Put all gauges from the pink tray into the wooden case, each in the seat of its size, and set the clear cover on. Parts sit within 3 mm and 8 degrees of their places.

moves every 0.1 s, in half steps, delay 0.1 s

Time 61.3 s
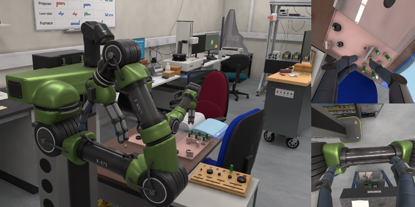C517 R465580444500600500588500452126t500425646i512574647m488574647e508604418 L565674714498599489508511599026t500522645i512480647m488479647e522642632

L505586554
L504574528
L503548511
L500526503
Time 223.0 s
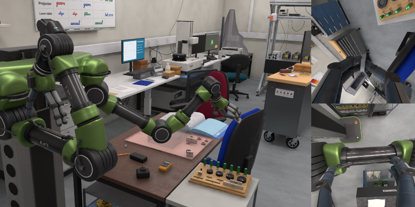C517 R415580471500600500587500451126t500425646i512574647m488574647e459603446 L609631611574566486469551580003t500510644i512490646m488490646e510645598

L429586423541574538500
L424594432541574538500
L421600441540572540500
L419606449540570540500
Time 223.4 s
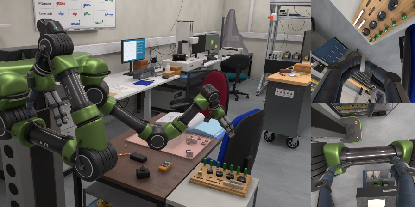C517 R415580471500600500587500451126t500425646i512574647m488574647e459603446 L597646599551583477497528596003t500510644i512490646m488490646e505652593

L421612459538566538500
L424620467535562536500
L430626476531556531500t500483492i500516493
L440630482526548527500
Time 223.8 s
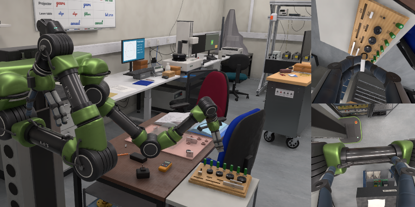C517 R415580471500600500587500451126t500425646i512574647m488574647e459603446 L585665594525595482527511596003t500510644i512490646m488490646e497661589

L451630488521538522500
L463628493518528516500
L474614495512518511500
L483596498
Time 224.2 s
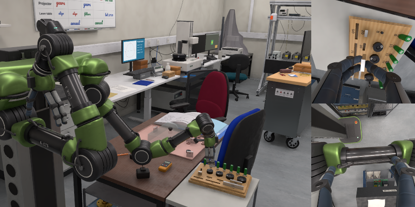C517 R415580471500600500587500451126t500425646i512574647m488574647e459603446 L578685592512599489543505590003t500511644i512490646m488490646e487669587

L490562499
hold
hold
hold
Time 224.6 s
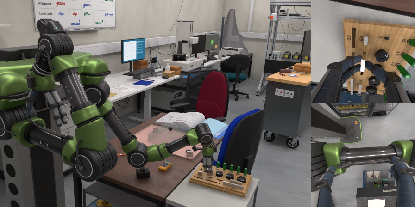C517 R415580471500600500587500451126t500425646i512574647m488574647e459603446 L577693592511599489544505590003t500511644i512490646m488490646e484671587

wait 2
L497504500500502500500
L497510500
L497512500501502501500
L499510499
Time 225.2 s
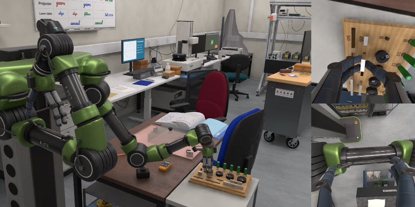C517 R415580471500600500587500451126t500425646i512574647m488574647e459603446 L577695592511599489545505589003t500511644i512490646m488490646e484672587

L497506497
L496504496
L494502500494502503500
L495500506490502505500
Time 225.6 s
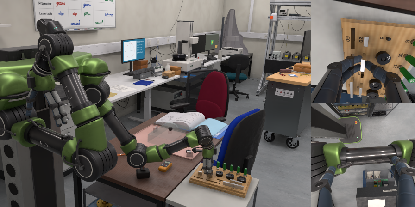C517 R415580471500600500587500451126t500425646i512574647m488574647e459603446 L577696592510599490545505589003t500511644i512490646m488490646e483672587

L497502506493502510500
L501504501501500517500
L507508498508500521500
L507512496511500521500
